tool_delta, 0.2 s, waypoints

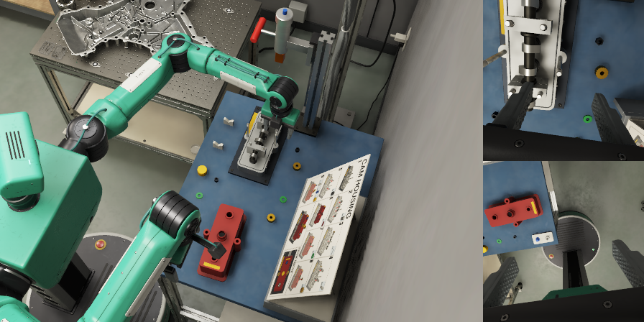R -116 1148 397, 0 100 0, -34 0 -94, 110. L 129 1505 931, 0 100 0, 91 0 -41, 69. Base. Camera 1672, 1 88 48, 100 -1 0

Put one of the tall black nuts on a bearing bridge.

R499500500500500500500 L547557545500501506462 B501500500
